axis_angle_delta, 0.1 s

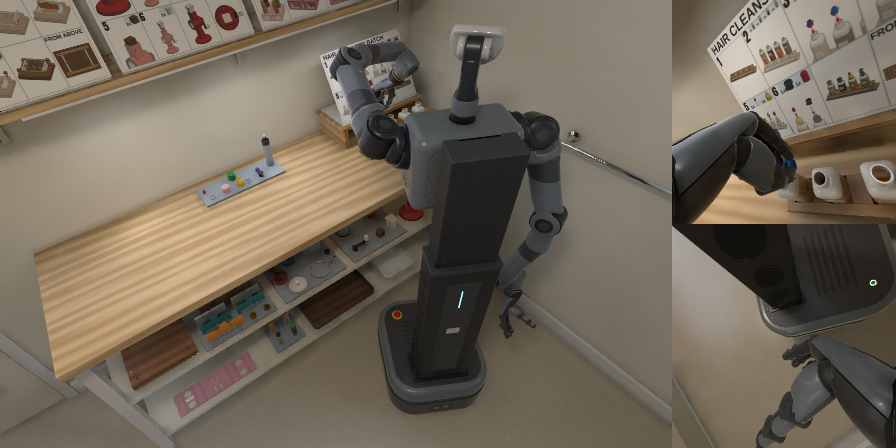R -118 -299 467, -80 -39 -46, 23 52 -82, 96, tips 17 -13 122, 29 106 123, 6 107 125, -18 107 121. L 647 96 1063, 0 0 -100, -59 -81 0, 6, tips 16 -33 123, 24 -56 124, 6 -56 125, -14 -43 56. Base. Camera -859 382 1896, 71 -2 -70, -10 -99 -8

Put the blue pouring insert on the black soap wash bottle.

right position: 0.0 0.0 0.0; thumb: 0.0 0.0 0.0
left position: 0.5 -3.0 -1.9; rotation: -0.55 -0.75 -0.37 0.4; gripper: 0.0; thumb: 0.1 -0.8 -0.2; index: 0.0 0.4 -0.1; middle: 0.0 0.5 -0.2; ring: 0.0 0.0 0.0
base: 0.0 0.0 0.0
